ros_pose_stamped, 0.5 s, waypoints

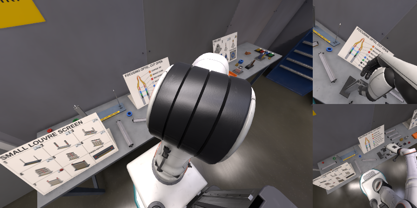R 355 -279 222, 1 0 -100, 100 -1 1, 31, tips 21 40 176, 34 93 178, 9 93 178, -14 57 94, -30 55 85. Base. Head -34 52. Camera 2 113 778, 51 -34 -79, -56 -83 0
pose: {position: {x: 0.3553, y: -0.2791, z: 0.2223}, orientation: {x: 0.711, y: 0.704, z: 0.003, w: 0.002}}
gripper: {position: 0.0315}
thumb: {thumb_x: 0.0210, thumb_y: 0.0399, thumb_z: 0.1764}
index: {index_x: 0.0342, index_y: 0.0925, index_z: 0.1776}
middle: {middle_x: 0.0091, middle_y: 0.0929, middle_z: 0.1776}
ring: {ring_x: -0.0138, ring_y: 0.0573, ring_z: 0.0939}
little: {little_x: -0.0301, little_y: 0.0552, little_z: 0.0847}
base: {forward: 0.0000, left: 0.0000, turn_left: 0.000}
head: {pan: -0.592, tilt: 0.907}

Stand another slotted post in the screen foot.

pose: {position: {x: 0.3530, y: -0.2797, z: 0.1856}, orientation: {x: 0.711, y: 0.704, z: 0.000, w: 0.001}}
gripper: {position: 0.0316}
thumb: {thumb_x: 0.0211, thumb_y: 0.0410, thumb_z: 0.1764}
index: {index_x: 0.0342, index_y: 0.0918, index_z: 0.1776}
middle: {middle_x: 0.0091, middle_y: 0.0923, middle_z: 0.1776}
ring: {ring_x: -0.0139, ring_y: 0.0576, ring_z: 0.0933}
little: {little_x: -0.0304, little_y: 0.0554, little_z: 0.0847}
base: {forward: 0.0001, left: 0.0000, turn_left: 0.000}
